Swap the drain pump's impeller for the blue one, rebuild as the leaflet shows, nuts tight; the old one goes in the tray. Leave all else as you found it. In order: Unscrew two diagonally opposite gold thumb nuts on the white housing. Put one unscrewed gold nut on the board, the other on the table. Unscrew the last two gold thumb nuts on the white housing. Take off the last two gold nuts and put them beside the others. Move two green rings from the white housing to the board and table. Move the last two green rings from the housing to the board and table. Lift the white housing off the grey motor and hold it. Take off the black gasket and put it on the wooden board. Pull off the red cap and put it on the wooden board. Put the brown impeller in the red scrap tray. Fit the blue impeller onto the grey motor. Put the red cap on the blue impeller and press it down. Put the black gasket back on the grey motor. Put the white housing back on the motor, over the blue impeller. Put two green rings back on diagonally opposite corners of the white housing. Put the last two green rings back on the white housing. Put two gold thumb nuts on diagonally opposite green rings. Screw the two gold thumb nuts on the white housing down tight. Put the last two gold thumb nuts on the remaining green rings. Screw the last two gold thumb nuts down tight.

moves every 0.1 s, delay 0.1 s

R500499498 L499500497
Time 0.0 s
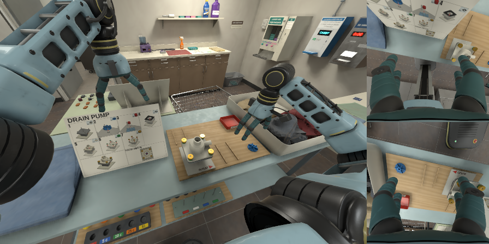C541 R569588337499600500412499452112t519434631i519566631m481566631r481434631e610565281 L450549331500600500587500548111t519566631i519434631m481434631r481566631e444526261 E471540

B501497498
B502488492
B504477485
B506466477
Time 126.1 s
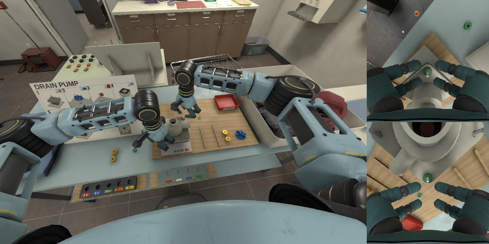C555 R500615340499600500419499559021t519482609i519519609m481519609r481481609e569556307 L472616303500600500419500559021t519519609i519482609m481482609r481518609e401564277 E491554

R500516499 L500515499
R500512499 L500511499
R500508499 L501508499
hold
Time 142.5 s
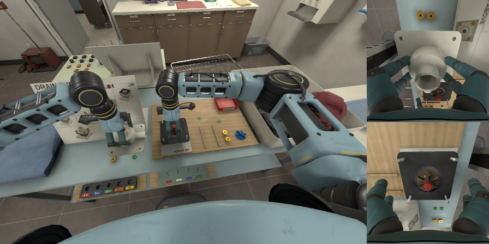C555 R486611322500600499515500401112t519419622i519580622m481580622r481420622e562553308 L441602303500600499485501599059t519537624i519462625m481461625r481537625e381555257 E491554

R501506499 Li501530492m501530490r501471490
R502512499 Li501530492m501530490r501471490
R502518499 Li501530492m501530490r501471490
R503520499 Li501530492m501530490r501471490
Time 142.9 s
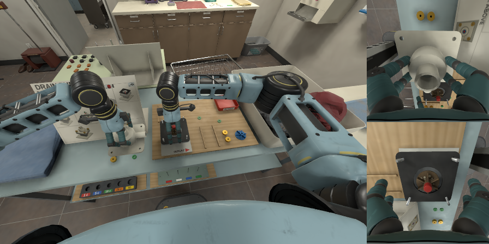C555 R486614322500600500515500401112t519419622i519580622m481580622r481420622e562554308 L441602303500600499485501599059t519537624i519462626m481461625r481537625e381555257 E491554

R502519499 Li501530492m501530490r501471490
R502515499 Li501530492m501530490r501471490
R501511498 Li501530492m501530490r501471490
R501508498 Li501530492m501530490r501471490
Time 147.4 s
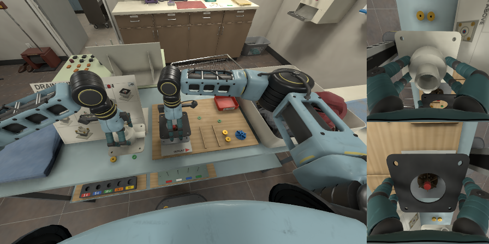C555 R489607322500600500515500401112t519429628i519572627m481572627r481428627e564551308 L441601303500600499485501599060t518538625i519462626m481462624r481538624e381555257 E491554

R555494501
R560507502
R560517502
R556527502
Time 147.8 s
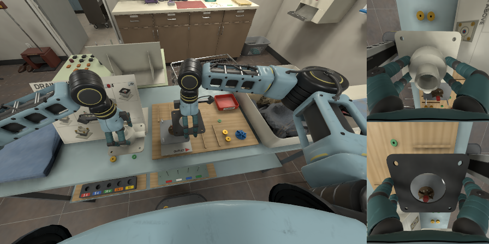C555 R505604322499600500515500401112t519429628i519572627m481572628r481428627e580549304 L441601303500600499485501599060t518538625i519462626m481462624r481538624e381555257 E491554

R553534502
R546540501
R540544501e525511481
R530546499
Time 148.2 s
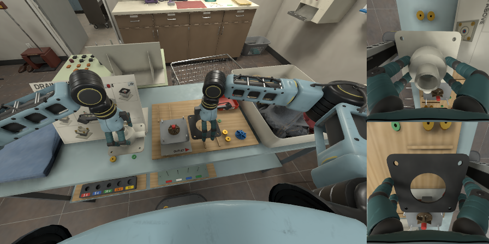C555 R523615324499600500515500401112t519429628i519572627m481572628r481428627e595554296 L441601303500600499485501599060t518538625i519462626m481462624r481538624e380555258 E491554

R520544498
R511537498
R505529499
R502520499
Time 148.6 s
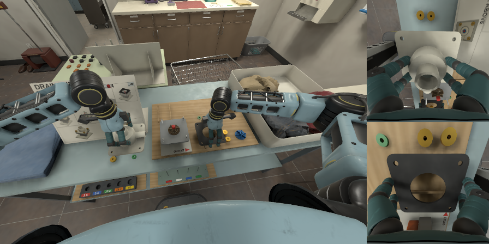C555 R531631324500600499515499401112t519429628i519572627m481572628r481428627e599558292 L441601304500600499485501599060t518538625i519462626m481462624r481538624e380555258 E491554

R500514499
R500507499t499514505i500487505r500513505
hold
hold
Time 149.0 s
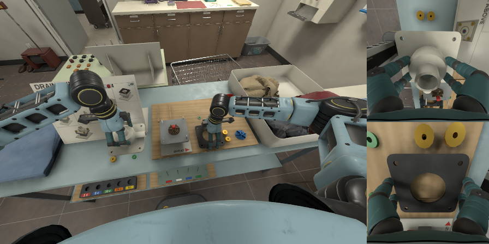C555 R532637324500600499515499401112t519429628i519572627m481572628r481429627e598561292 L441601303500600499485501599060t518538625i519462626m481462624r481538624e380555258 E491554

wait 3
R500500499
hold
hold
Rt500507503i500494503m500490504r500506503
Rt500501500i500499500m500499500r500501500
Rt500498499i500502499m500502499r500498499
Rt500496497i500504497m500504497r500496497
Rt500493495i500506495m500506495r500493495
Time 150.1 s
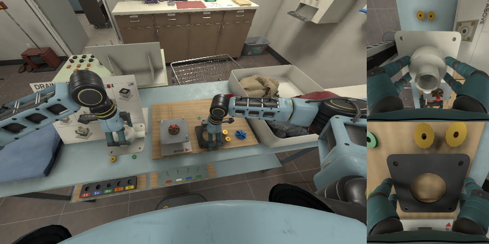C555 R532637324500600500515500401112t518427627i519575626m481574626r481427627e598561292 L441601303500600499485501599060t518538625i519462626m481462624r481538624e380555258 E491554

Rt500493496i500505497m500506496
Ri500503498
Rt500498499m500502499r500498499
hold
hold
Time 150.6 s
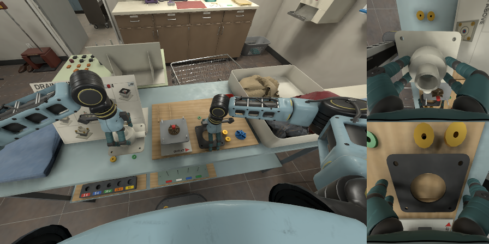C555 R532637324500600500515500401112t518420622i519580622m481580622r481420622e598561292 L441601304500600499485501599060t518538625i519462626m481462624r481538624e380555258 E491554

R500494499
R500485500
R500481500
hold
hold
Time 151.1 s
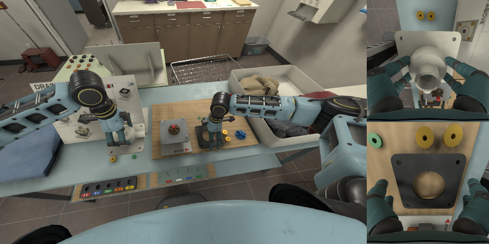C555 R532633324500600500515500401112t518420622i519580622m481580622r481420622e599559292 L441601303500600499485501599060t518538625i519462626m481462624r481538624e380555258 E491554

R500498499
R500499499
hold
R498493498t500512508i500489507m500488508r500511507
R494482498
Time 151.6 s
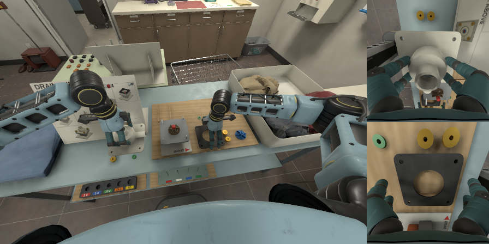C555 R532632324500600500515500401112t518420622i519580622m481580622r481420622e599559292 L441601304500600499485501599060t518538625i519462626m481462624r481538624e380555258 E491554

R483469498t500513507i500489507m500487508r500511507
R468458497t500514503i500489504m500487504r500510504
R451454496t500513501i500489503m500486502r500510503e465486526
R438454496t500512500i500489501m500488500r500509501e452484531
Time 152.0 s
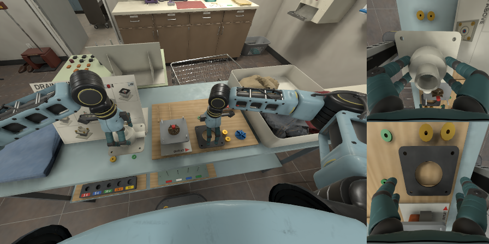C555 R526623324500600500515500401112t518436631i519568630m481567631r481432630e596557294 L441601304500600499485501599060t518538625i519462626m481462624r481538624e380555258 E491554

R430459496t500511500i500487501m500489500r500514501e442486531
R425463495t500512500i500488500m500489500r500513500e433486528
R427470495t500512500i500489500m500488500r500512500
R432479494t500512500i500489500m500488500r500512500
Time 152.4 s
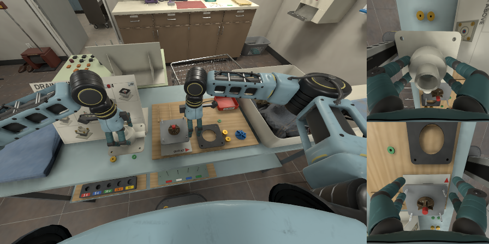C555 R504608323500600500515499401086t518451631i519553631m481552631r481446631e578552305 L441601303500600499485501599060t518538625i519462626m481462624r481538624e381555258 E491554

R446491495t500512500i500489500m500489500r500512500
R464503496t500512500i500489500m500488500r500512500
R482509498t500512500i500489500m500488500r500512500
R494508499t500512500i500488500m500488500r500512500
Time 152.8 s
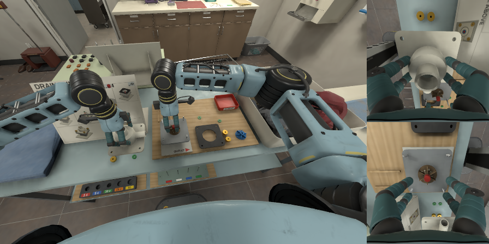C555 R484604321501600499515499401058t518466631i519541631m481539631r481460631e559550309 L441601303500600499485501599060t518538625i519462626m481462624r481538624e381555258 E491554

Rt500505500i500488500m500488500r500512500
Rt500505500i500488500m500489500r500512500
Ri500494500m500494500r500505500
Ri500494500m500496500r500505500
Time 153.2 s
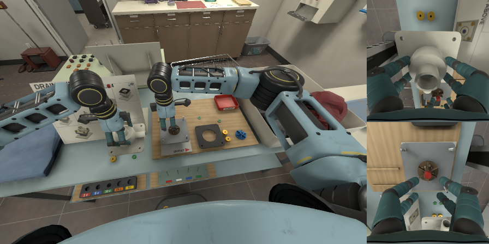C555 R482606321500600499515499401035t518476631i519527632m481525631r481473631e557551309 L441601303500600499485501599060t518538625i519462626m481462624r481538624e381555257 E491554

Rt500504499i500494499m500494499r500506499
Rt500509497i500486496m500486496r500514496
Rt501500500i500499500m500500499r500501500
R502499499t500497501m500504501r500498501
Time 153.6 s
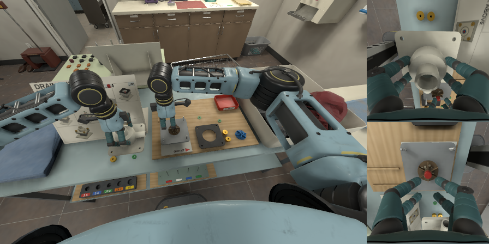C555 R482606321500600500515500401021t518482630i519519631m481517630r481481630e557551309 L441601303500600499485501599060t518538625i519462626m481462624r481538624e381555257 E491554

hold
hold
Ri500501500
hold
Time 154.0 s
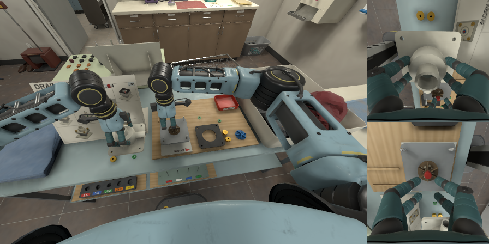C555 R482606321500600500515500401026t518479631i519521631m481521631r481480631e558551309 L441601303500600499485501599060t518538625i519462626m481462624r481538624e381555257 E491554

R501501499
R501507499
R502513499
R502516499
R502515498
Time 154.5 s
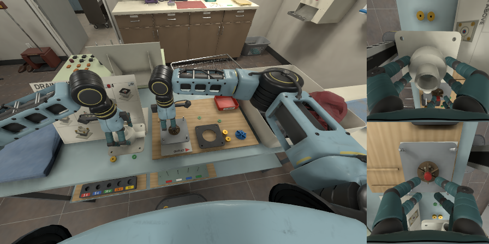C555 R482608321500600500515500401026t518479631i519521631m481521631r481479631e558552309 L441601303500600499485501599060t518538625i519462626m481462624r481538624e381555258 E491554

R502512498
R501509499
R501505499
hold
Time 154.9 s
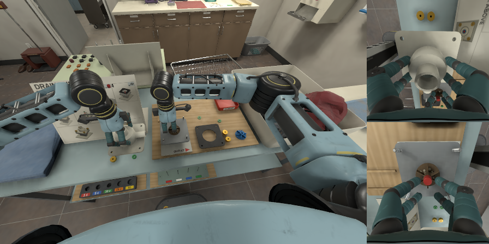C555 R482613321500600500515500401026t518479631i519521631m481521631r481479631e558554308 L441601303500600499485501599060t518538625i519462626m481462624r481538624e381555258 E491554

hold
hold
R501499499t500505500i500495500m500494500r500505500
R501498499499500500500
Rt500505500i500495500m500494500r500505500
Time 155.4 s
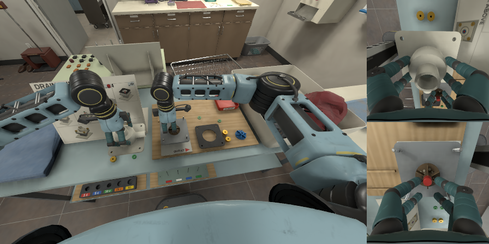C555 R482613321500600500515500401022t518481631i519519631m481519631r481481631e558554308 L441601303500600499485501599060t518538625i519462626m481462624r481538624e381555257 E491554

Rt500505500i500495500m500494500r500505500
Rt500505500i500495500m500494500r500505500
Rt500500499i500495500m500494500r500505500
Ri500500499m500494500r500505500
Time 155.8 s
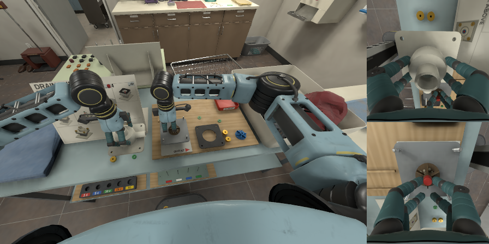C555 R482613321500600499515499401014t518485632i519515632m481512631r481487631e558554308 L441601303500600499485501599060t518538625i519462626m481462624r481538624e381555257 E491554

Rm500494500r500505500
Rm500495500r500505500
Rt500499500r500505500
R501499499t500505498i500491497m500491495r500508496
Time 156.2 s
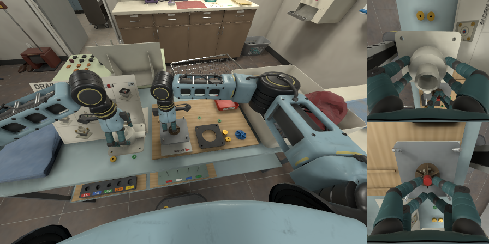C555 R482613321500600499515499401016t518484631i519516631m481506632r481492632e558554308 L441601303500600499485501599060t518538625i519462626m481462624r481538624e381555257 E491554

R501498499t500512496i500481493m500483490r500517491 Lt500483497m500530489r500471489
R501497499t500516494i500475489m500476485r500523486
Rt500515494i500477489m500478486r500522487
R501496499
R500496499i500477488
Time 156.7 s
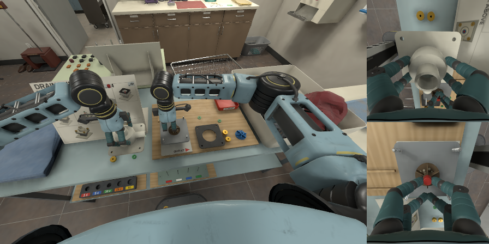C555 R482613321500600499515499401011t518486630i519513631m481504630r481494631e558554308 L441601303500600499485501599060t519538625i519462626m481462624r481538624e381555257 E491554

hold
R501495499
hold
Rt500509497i500483493m500485492r500515492
R501500499t500505498i500489496m500490495r500509495
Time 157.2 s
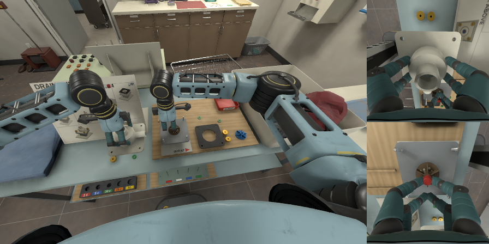C555 R482611321500600499515499401011t518486630i519513631m481504630r481494631e558554308 L441601303500600499485501599060t519538625i519462626m481462624r481538624e381555258 E491554

hold
Rt500506498
Rt500506498i500490496m500491496r500509496
Rt500504499i500492497m500493497r500507497
R501498499i500493497m500494497r500506497
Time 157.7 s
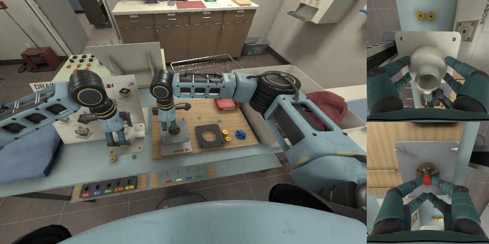C555 R482611321500600499515499401012t518485630i519513631m481504630r481493631e558554308 L441601303500600499485501599060t519538625i519462626m481462624r481538624e381555257 E491554

R502492499t500503499i500494498m500495498r500505498
R505486500i500495498
R517485504m500496498r500505498e514489500
R530487508
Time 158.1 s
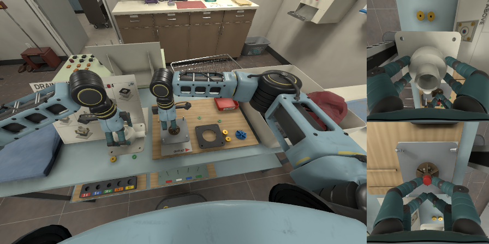C555 R483609321500600499515499401013t518484631i519513631m481505631r481492631e558553308 L441601303500600499485501599060t519538625i519462626m481462624r481538624e381555257 E491554

R545492513
R554495516m500495498
R560501518500500500500t500504499i500494498m500494498r500506498
R562505518i500493497m500493497r500507497
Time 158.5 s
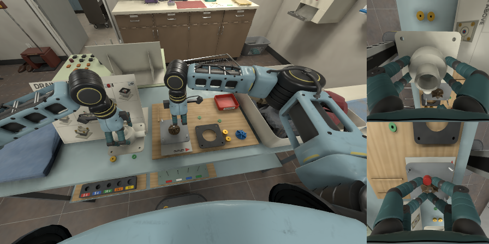C555 R495606325500600499515499401013t518484631i519514631m481505631r481492631e570550307 L441600303500600499485501599060t519538625i519462626m481462624r481538624e381554258 E491554

R561508518t500505499i500492497r500508497
R560509518m500492496e541501481
R559511517e539500479
R558513517t500505498
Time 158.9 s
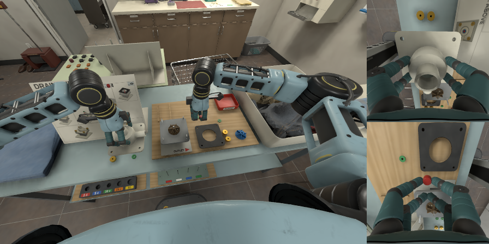C555 R516608332499600499515499401013t518485631i519513631m481505631r481493631e587551301 L441601303500600499485501599060t519538625i519462626m481462624r481538624e380554257 E491554

R558515516
R558517516
R559518517
R559520517
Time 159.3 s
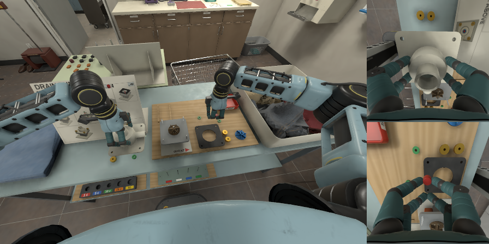C555 R536614338499600499515499401013t518485631i519513631m481505631r481493631e598553293 L441601303500600499485501599060t519538625i519462626m481462624r481538624e380555257 E491554

R556523517
R552526516
R544530513
R535532509
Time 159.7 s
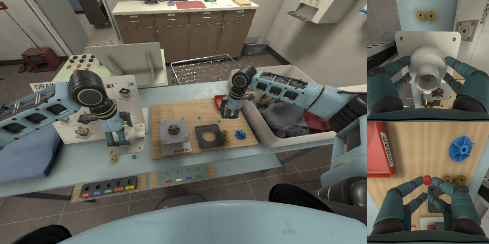C555 R555622344499600498515499401013t518485631i519513631m481505631r481493631e605555287 L441601303500600499485501599060t519538625i519462626m481462624r481538624e380555258 E491554

R523531505e501505498
R512527502
R505521501
R501515499
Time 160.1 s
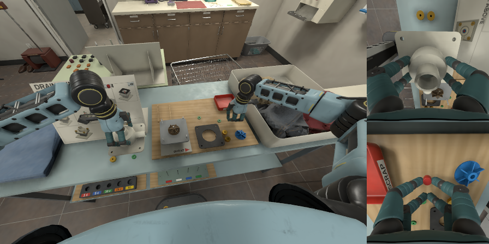C555 R565632347499600498515499401013t518485631i519513631m481505631r481493631e606557286 L441601303500600499485501599060t519538625i519462626m481462624r481538624e380555257 E491554

R500508499
hold
R499500499
R499499499501500500500
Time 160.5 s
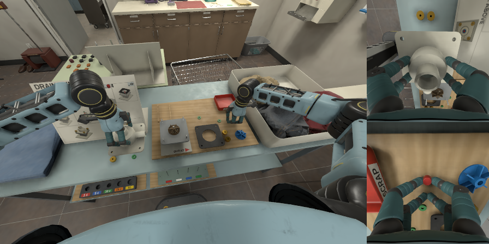C555 R565636347500600499515499401013t518485631i519513631m481505631r481493631e605558286 L441601303500600499485501599060t519538625i519462626m481462624r481538624e380555258 E491554

hold
hold
Rt500504499i500494498m500494498r500506498
Rt500501499i500498499m500498499r500502499
Rt500499500i500501500m500501500r500499500
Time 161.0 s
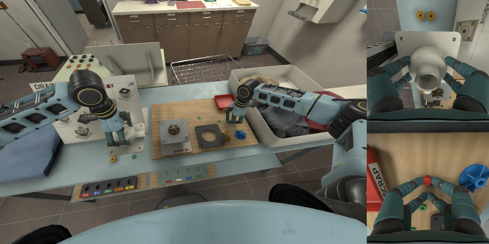C555 R565636347500600500515500401013t518485631i519514631m481505631r481493631e606558286 L441601303500600499485501599060t519538625i519462626m481462624r481538624e380555258 E491554

Rt500497500i500503500m500503500r500497500
Rt500495500i500505500m500505500r500495500
Rt500484500i500515500m500521500r500481500
Rt500489500i500512500m500520500
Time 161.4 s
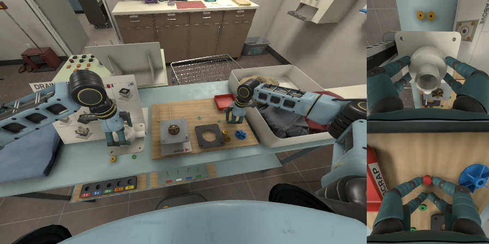C555 R565636347500600500515500401019t518482631i519516631m481508631r481490631e606558286 L441601303500600499485501599060t519538625i519462626m481462624r481538624e380555258 E491554

Rt500495500i500508500
hold
Rt500501500m500503500
hold
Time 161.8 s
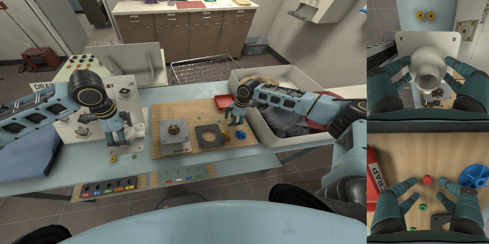C555 R565636347500600500515500401040t518472631i519528631m481526631r481473631e606558286 L441601303500600499485501599060t519538625i519462626m481462624r481538624e380555258 E491554

Rm500501500
R500498499
R500491499
R499482499500501500500
R492470496500503500500
